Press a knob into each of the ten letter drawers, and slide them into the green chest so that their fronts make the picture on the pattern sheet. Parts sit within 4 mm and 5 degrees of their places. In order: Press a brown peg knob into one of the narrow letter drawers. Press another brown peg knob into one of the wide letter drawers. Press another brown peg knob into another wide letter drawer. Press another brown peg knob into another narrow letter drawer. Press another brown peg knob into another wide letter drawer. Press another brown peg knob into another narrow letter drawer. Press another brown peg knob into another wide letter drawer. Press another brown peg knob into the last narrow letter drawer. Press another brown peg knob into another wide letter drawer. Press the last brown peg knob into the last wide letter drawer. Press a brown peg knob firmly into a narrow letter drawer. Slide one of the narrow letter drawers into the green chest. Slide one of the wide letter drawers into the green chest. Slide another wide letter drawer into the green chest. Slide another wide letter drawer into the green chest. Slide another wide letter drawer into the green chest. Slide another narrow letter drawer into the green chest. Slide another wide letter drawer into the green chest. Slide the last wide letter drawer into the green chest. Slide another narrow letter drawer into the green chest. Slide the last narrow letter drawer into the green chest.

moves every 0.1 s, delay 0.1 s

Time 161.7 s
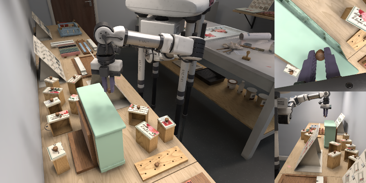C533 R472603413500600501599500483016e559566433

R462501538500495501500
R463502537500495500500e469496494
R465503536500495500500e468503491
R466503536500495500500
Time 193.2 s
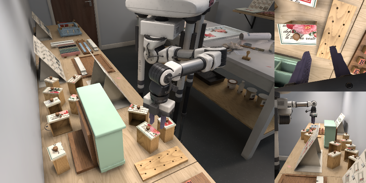C533 R522631391500600502580501441036e591582448

B481478523
B475470530
B470465537
B467461541
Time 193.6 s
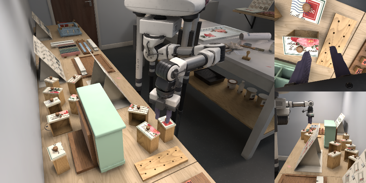C533 R530631400500600502584501446036e594582459

B466459543
B467460541
B470463538
B474469533
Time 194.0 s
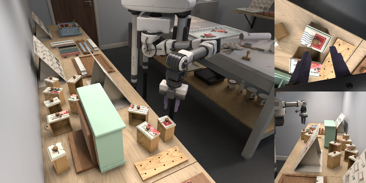C533 R541631418500600501590501457036e598582484

B480476526
B487485517
B495493507
hold
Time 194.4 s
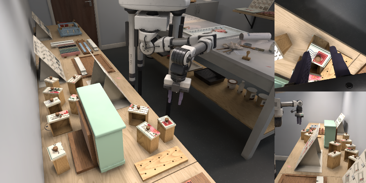C533 R547631428500600501593501463036e599582500

hold
hold
hold
R500500500
